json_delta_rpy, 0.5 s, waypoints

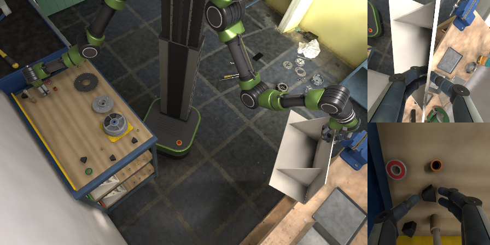R 380 -705 891, 0 0 -100, 40 91 0, 36, tips 0 -27 145, 12 27 147, -12 26 146. L 341 781 1345, 2 23 -97, 7 97 23, 0, tips 0 6 145, 12 -7 146, -12 -8 146. Base. Camera 904 297 2176, -44 -9 -89, -33 94 7

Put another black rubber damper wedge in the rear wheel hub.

{"right": {"position": {"x": 0.1, "y": 0.2, "z": -4.4}, "rotation": {"roll": 0.1, "pitch": -0.4, "yaw": 0.0}, "grip": 0.22, "thumb": {"thumb_x": 0.0, "thumb_y": 4.0, "thumb_z": 0.0}, "index": {"index_x": 0.0, "index_y": -6.0, "index_z": -1.0}, "middle": {"middle_x": 0.0, "middle_y": -5.0, "middle_z": 0.0}}, "left": {"position": {"x": -0.1, "y": -0.4, "z": 1.1}, "thumb": {"thumb_x": 0.0, "thumb_y": -21.1, "thumb_z": -12.0}, "index": {"index_x": 0.0, "index_y": 21.6, "index_z": -12.1}, "middle": {"middle_x": 0.0, "middle_y": 20.1, "middle_z": -10.7}}, "base": {"forward": 0.1, "left": 0.1, "turn_left": 0.0}}
